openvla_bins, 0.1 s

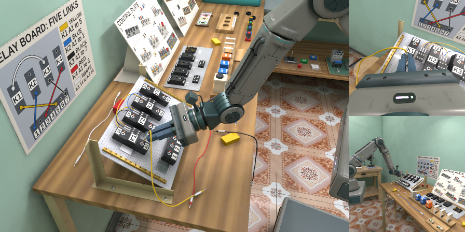R -64 55 833, -93 35 12, -22 -78 58, 5. Base. Camera 708, -1 -77 -64

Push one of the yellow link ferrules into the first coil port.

127 129 129 128 128 128 0 128 128 128
